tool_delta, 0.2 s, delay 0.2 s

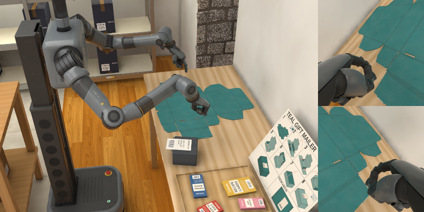R 152 1095 1462, -13 99 -6, 85 15 50, 0, tips 36 78 95, 30 110 120, 6 40 65, -13 38 59. L 72 1113 1981, -17 98 3, -97 -18 14, 0, tips 35 -77 95, 29 -110 121, 6 -40 65, -13 -37 59. Base. Camera 2021, -2 57 82, 100 3 0

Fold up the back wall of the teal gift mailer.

R488553548502499496500t500500500i500500500m500500501r500500500 L493478541500500497500t500499499m500500501r500501501 B500500500
